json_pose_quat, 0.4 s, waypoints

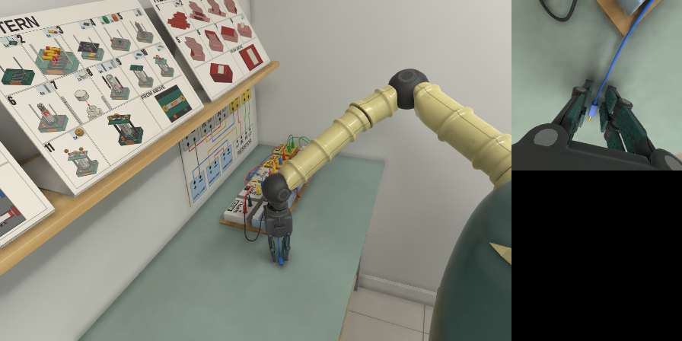R 662 53 843, -4 3 -100, -56 -83 0, 22. Base. Camera 14 616 1647, 69 -52 -51, -63 -77 -6
{"arm": {"position": [0.662, 0.053, 0.843], "rotation": [0.008, -0.957, 0.290, 0.025], "gripper": 0.022}, "base": [0.000, 0.000, 0.000]}

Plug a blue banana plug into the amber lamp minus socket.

{"arm": {"position": [0.662, 0.053, 0.839], "rotation": [0.008, -0.955, 0.295, 0.019]}, "base": [0.000, 0.000, -0.001]}
